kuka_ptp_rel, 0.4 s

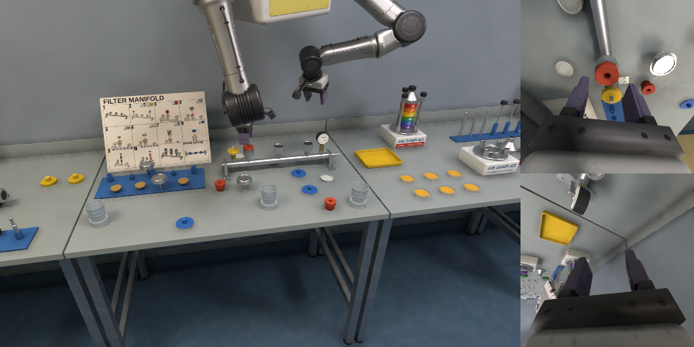R joints -57 23 -38 135 -42 -92 123, -10 -210 280, 9 -41 -91, 98 21 0, 53. L joints -28 6 -40 107 -14 -82 76, 123 42 151, 0 0 -100, -58 81 0, 53. Torso joints 683. Base. Camera -786 846 732, 61 -59 -52, -70 -71 -1

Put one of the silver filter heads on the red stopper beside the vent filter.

R: PTP_REL {A1 -0.04, A2 0.04, A3 0.01, A4 0.11, A5 -0.01, A6 -0.05, A7 -0.03}
L: PTP_REL {A1 2.60, A2 5.00, A3 5.21, A4 6.18, A5 7.58, A6 -4.57, A7 -4.06}
L: GRIP(85.9)
